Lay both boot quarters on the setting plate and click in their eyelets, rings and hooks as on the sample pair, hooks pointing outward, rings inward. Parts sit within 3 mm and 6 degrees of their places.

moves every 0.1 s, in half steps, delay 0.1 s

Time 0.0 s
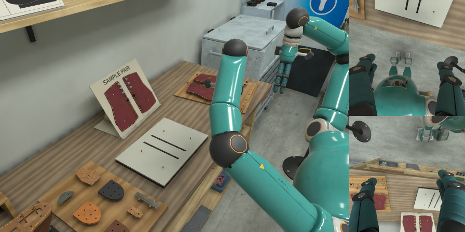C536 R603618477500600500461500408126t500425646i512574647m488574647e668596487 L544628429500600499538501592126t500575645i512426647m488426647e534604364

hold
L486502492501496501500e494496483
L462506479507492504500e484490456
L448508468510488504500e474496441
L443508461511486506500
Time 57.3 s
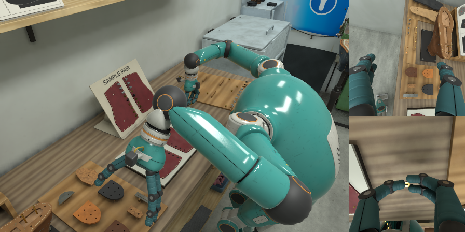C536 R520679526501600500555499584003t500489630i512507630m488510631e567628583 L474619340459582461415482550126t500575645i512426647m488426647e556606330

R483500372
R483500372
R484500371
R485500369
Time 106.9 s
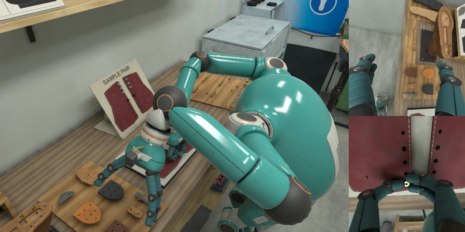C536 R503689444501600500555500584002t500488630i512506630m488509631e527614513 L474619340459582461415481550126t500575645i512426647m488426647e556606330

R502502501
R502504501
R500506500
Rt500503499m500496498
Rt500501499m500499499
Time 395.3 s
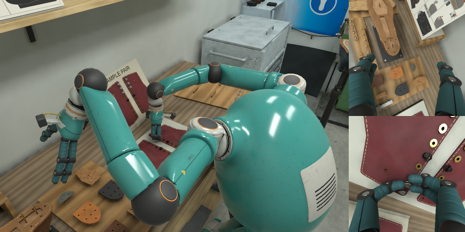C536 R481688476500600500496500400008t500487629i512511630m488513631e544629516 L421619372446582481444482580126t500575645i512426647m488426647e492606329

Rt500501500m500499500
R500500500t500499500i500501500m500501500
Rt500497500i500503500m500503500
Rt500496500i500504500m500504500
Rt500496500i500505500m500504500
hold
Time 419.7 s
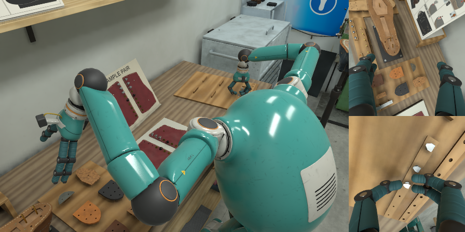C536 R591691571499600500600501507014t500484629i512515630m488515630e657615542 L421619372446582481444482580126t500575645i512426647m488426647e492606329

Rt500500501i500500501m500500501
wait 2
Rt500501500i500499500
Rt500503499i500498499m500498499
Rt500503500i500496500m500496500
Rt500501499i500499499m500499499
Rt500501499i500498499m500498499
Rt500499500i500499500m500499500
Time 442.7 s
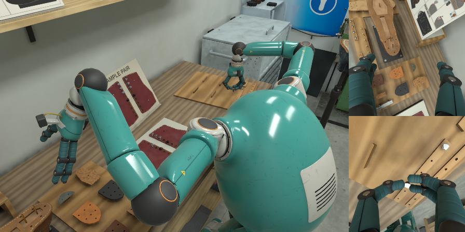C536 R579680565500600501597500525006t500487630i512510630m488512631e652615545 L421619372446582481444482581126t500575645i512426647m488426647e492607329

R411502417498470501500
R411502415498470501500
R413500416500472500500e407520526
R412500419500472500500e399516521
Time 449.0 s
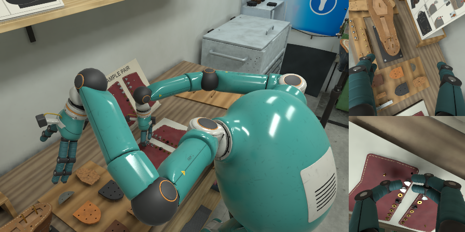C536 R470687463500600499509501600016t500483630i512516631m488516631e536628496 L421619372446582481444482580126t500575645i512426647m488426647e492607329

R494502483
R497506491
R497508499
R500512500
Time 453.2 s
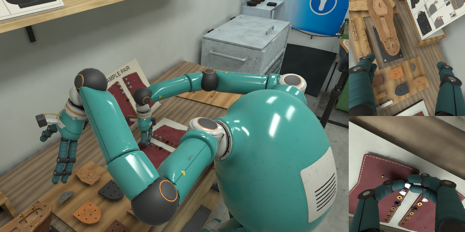C536 R470688464500600499509501600006t500488630i512510630m488512631e536629498 L421619372446582481444482580126t500575645i512426647m488426647e492607329

hold
R500502500t500502499
Rt500501500m500499500
Rt500499500i500501500m500501500
Rt500497500i500503500m500502500
Rt500496500i500504500m500504500
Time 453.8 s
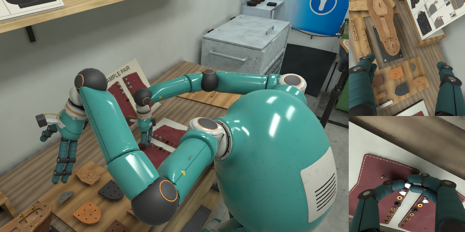C536 R470689464500600499509501600007t500488630i512510630m488513631e536630498 L421619372446582481444481580126t500575645i512426647m488426647e492607329

Rt500495500i500505500m500505500
Ri500504501m500503500
Ri500503501
hold
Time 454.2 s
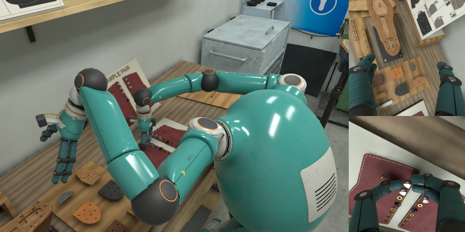C536 R470689464500600499509501600016t500482630i512515630m488517631e536630498 L421619372446582481444482580126t500575645i512426647m488426647e492607329

hold
Ri500501500
R500494500
R500486500
R500474500
R503466501t500497500i500503500m500503499
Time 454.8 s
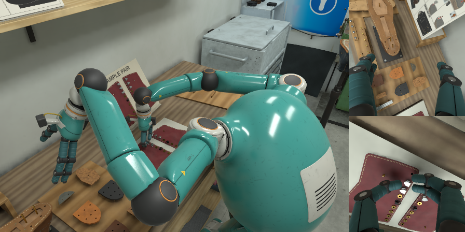C536 R470686464500600499509501600018t500482630i512517631m488517631e536628498 L421619372446582481444482580126t500575645i512426647m488426647e492607329

R512466511500502500500
R525474523500508500500i500503500
R546484545500514500500m500501500
R564492567500520500500
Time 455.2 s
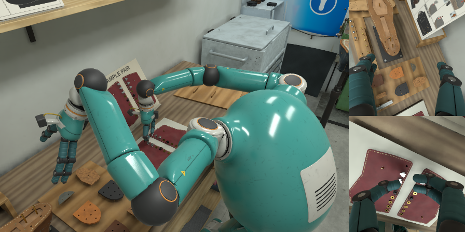C536 R476680469499600500514500599023t500479630i512520631m488520630e540625507 L421619372446582481444481580126t500575645i512426647m488426647e492607329

R579496580499526498500
R588500588499528498500
R591500589499528498500
R591498589499530498500
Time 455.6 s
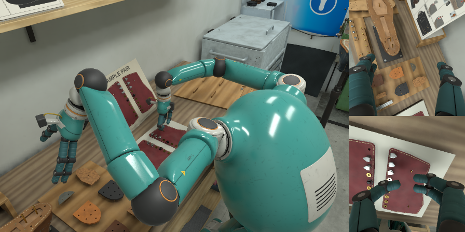C536 R491680485499600500531501595024t500479630i512520631m488520630e550626525 L421619372446582481444481581126t500575645i512426647m488426647e492607329

R593500590499530498500
R594502592499528498500
R593500590499528498500
R591500589499530498500
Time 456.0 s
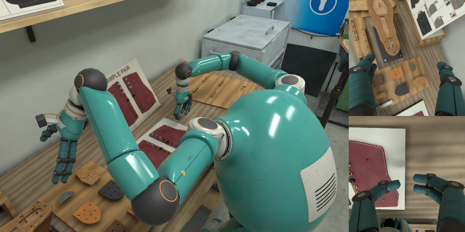C536 R514679507499600500553501584024t500479630i512520631m488520630e578627547 L421619372446582481444481581126t500575645i512426647m488426647e492607329

R588502588501530497500
R589502590501528497500
R591500589499528498500
R593500588499528498500
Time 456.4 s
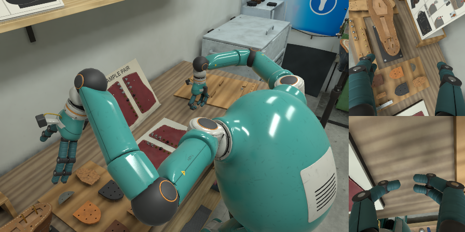C536 R531680523499600500569501573024t500479630i512520631m488520630e596627554 L421619372446582481444481581126t500575645i512426647m488426647e492607329

R591500589500528500500
R591500591500528500500
R591502591499528498500
R591502589501530497500e597474481
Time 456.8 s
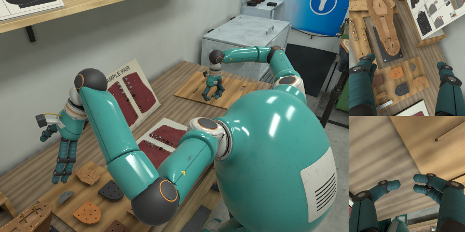C536 R554680545499600499584501554024t500479630i512520631m488520630e628624554 L421619372446582481444481581126t500575645i512426647m488426647e492607329

R591500589502530499500e591470474
R593500588500528500500e583474471
R593500590500528500500e576480469
R591498589500528500500e561480470
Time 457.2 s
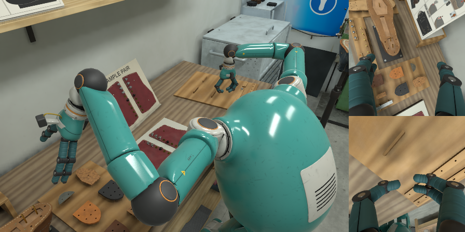C536 R572680562499600500593501537024t500479630i512520631m488520630e643619550 L421619372446582481444481581126t500575645i512426647m488426647e492607329

R591498589502530499500e548478473
R588500588501528497500
R578502576500524500500
R562508561500520500500
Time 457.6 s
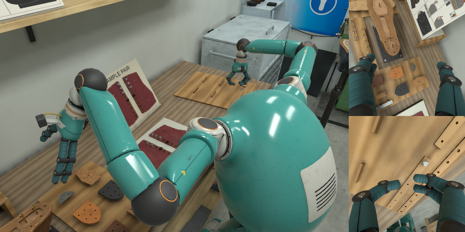C536 R591680581499600500599501516024t500479630i512520631m488520630e654615544 L421619372446582481444481581126t500575645i512426647m488426647e492607329

R542520540502514499500
R523530524502508499500
R510526511
R503520503
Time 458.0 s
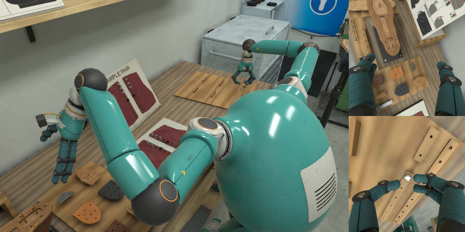C536 R599684589499600500600501507024t500479630i512520631m488520630e657615542 L421619372446582481444481580126t500575645i512426647m488426647e492607329

R500514500
R498508501
R500504500
R500502500
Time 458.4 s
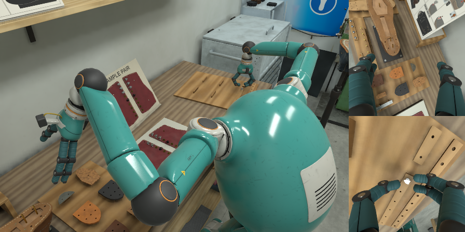C536 R599687589499600500600501507024t500479630i512520631m488520630e657616543 L421619372446582481444481580126t500575645i512426647m488426647e492607329

hold
hold
R500508500t500502500i500499500
R500514500t500504498i500498499m500498499
R500516500t500501500i500499500m500499500
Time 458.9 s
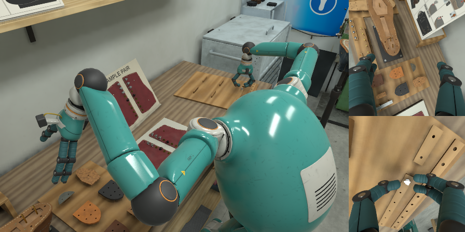C536 R599688589499600500600501507022t500481629i512519630m488520630e656617543 L421619372446582481444482581126t500575645i512426647m488426647e492607329

R500512500t500502499i500498499m500498499
R500508500m500499500
R500504500m500499500
Rt500501501i500498501m500498501
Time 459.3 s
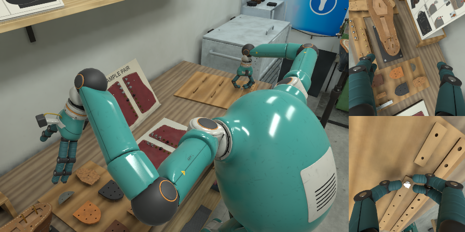C536 R599690589499600500600501507019t500482629i512518630m488518630e656617543 L421619372446582481444482581126t500575645i512426647m488426647e492607329

Rt500500501i500499500m500499500
Rt500500501i500499501m500498501
Rt500501500i500499500m500499500
Rt500499500i500500501m500501500
Rt500501500i500499500m500499500
hold
Rm500499500
Rt500504500i500496500m500496500
Rt500504500i500495500m500495500
Rt500502500i500498500m500498500
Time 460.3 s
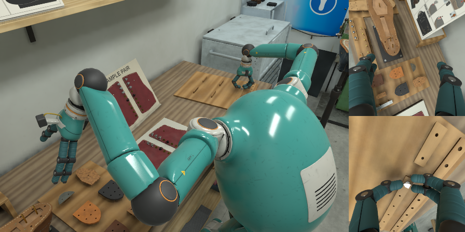C536 R599690589499600500600501507012t500485629i512514631m488514631e656617543 L421619372446582481444482580126t500575645i512426647m488426647e492607329

Rt500501499i500499499m500499499
Rt500502500i500498500m500498500
Rt500500499
Rt500501499i500498499m500498499
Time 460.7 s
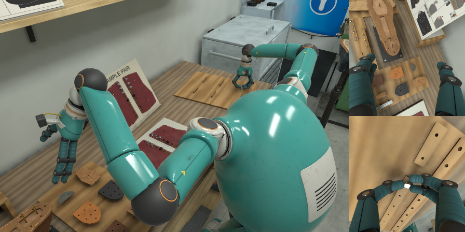C536 R599690589499600500600501507007t500487629i512511630m488512631e656617543 L421619372446582481444482580126t500575645i512426647m488426647e492607329

R500498500i500499499
R500494500t500502499i500498499m500497499
R500488500
R500486500
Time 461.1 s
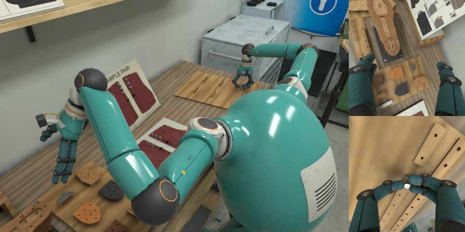C536 R599689589499600500600501507006t500487629i512510629m488512631e656617543 L421619372446582481444482580126t500575645i512426647m488426647e492607329

R500486500
R500490500
R500494500
R500496500
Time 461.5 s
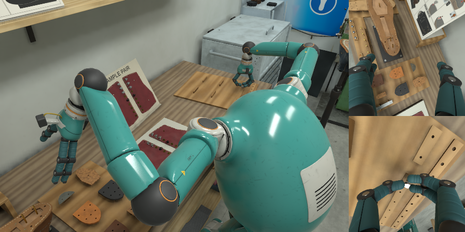C536 R599687589499600500600501507006t500487629i512509629m488512631e657616542 L421619372446582481444482580126t500575645i512426647m488426647e492607329

hold
hold
hold
R500486500
R497470499
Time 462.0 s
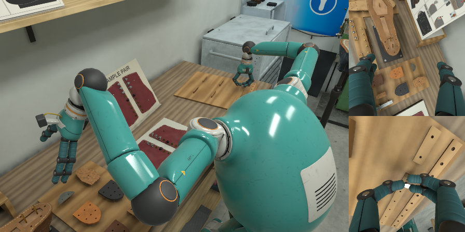C536 R599686589499600500600501507006t500487629i512509629m488512631e657616542 L421619372446582481444482580126t500575645i512426647m488426647e492607329

R488468489500498500500
R474476475499492498500
R452486455499484498500
R432494439500480500500
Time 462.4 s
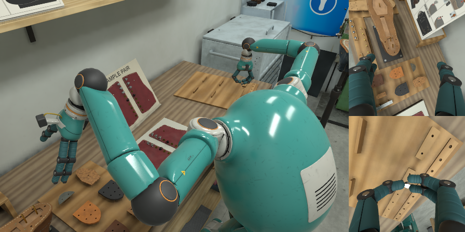C536 R597681586500600500599500510006t500487629i512509629m488512631e656615542 L421619372446582481444481580126t500575645i512426647m488426647e492607329

R416498426500474500500e468504518
R409500416498472501500e456508524
R403498411498470501500e447518529
R406498414500470500500
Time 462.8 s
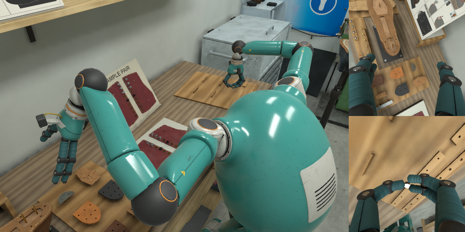C536 R579680571500600500596500528006t500487629i512509629m488512631e650616546 L421619372446582481444482581126t500575645i512426647m488426647e492607330

R405500412500470500500
R405502411498472501500
R405502412498472501500
R405502412498470501500
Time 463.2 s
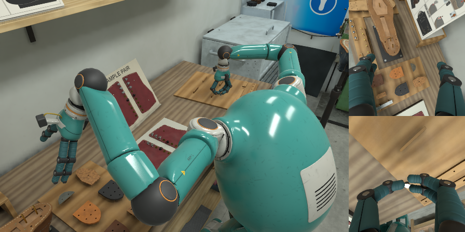C536 R559680552500600500587500548006t500487629i512509629m488512631e633622553 L421619372446582481444482580126t500575645i512426647m488426647e492607329

R406500414500470500500e393514510
R407500416500470500500e386508500
R409498416500470500500
R408498414499472503500
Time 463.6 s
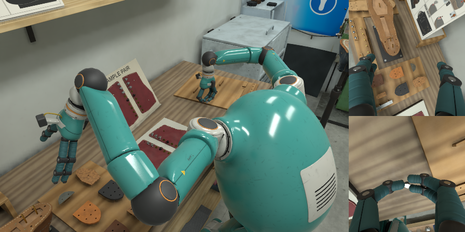C536 R538680533500600500574500567006t500487629i512509629m488512631e609626555 L421619372446582481444482580126t500575645i512426647m488426647e492607329

R405500412499472503500
R405502411500470500500
R405500411500470500500
R405500412501470502500
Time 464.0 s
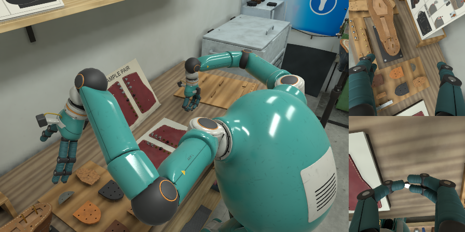C536 R518680514500600500558500582006t500487629i512509629m488512631e583628549 L421619372446582481444482580126t500575645i512426647m488426647e492606329

R405500412499470503500
R405500412499470503500
R408500414501472502500
R405500412501472502500
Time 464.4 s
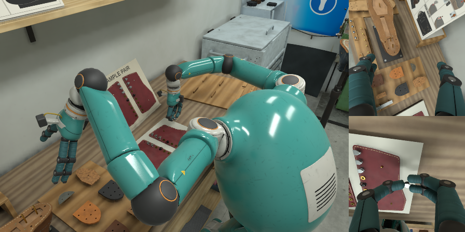C536 R497680496500600499538501593006t500487629i512509629m488512631e560628535 L421619372446582481444482580126t500575645i512426647m488426647e492606329

R405498412501470502500
R407498416501470502500
R420500429499476503500
R433504441499480503500
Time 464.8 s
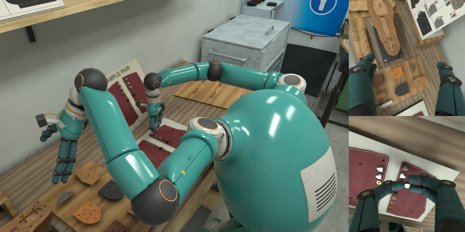C536 R474680475501600500514500599006t500487629i512509629m488512631e539625506 L421619372446582481444482580126t500575645i512426647m488426647e492606329

R454516461501486502500t500501500m500496498
R472528476501492502500
R486526490m500497498
R493520498
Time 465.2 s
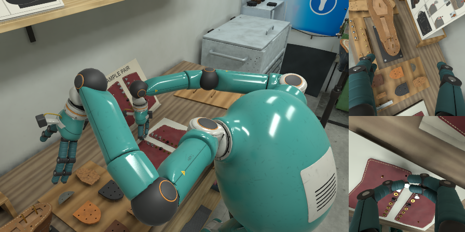C536 R466683467501600500506500600006t500487629i512509629m488511631e535626494 L421619372446582481444482580126t500575645i512426647m488426647e492606329

R498514501
R500508500
hold
hold
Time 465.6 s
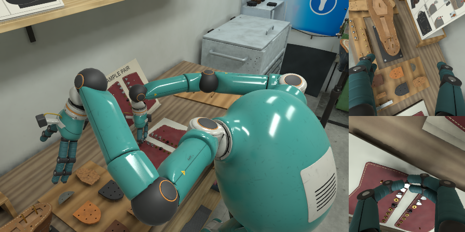C536 R465686467500600499505501600006t500487629i512509629m488511631e535628493 L421619372446582481444482581126t500575645i512426647m488426647e492607329

hold
R498502501
R498506501
R500506500500498500500
R500504500
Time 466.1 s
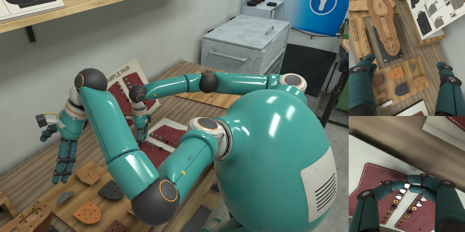C536 R465687467500600499505501600006t500487629i512509629m488511631e535629493 L421619372446582481444481580126t500575645i512426647m488426647e492607329

R500504500
R500504500
R500504500
hold
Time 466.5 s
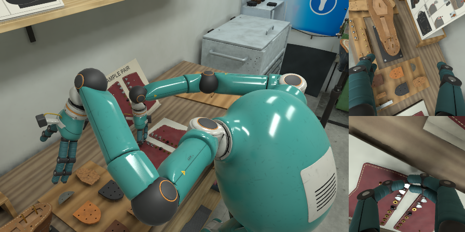C536 R465688467500600499505501600006t500487629i512509629m488511631e535629493 L421619372446582481444481580126t500575645i512426647m488426647e492607329

hold
hold
R500502500500506500500
R500504500500510500500m500498499
Rt500501500m500499500
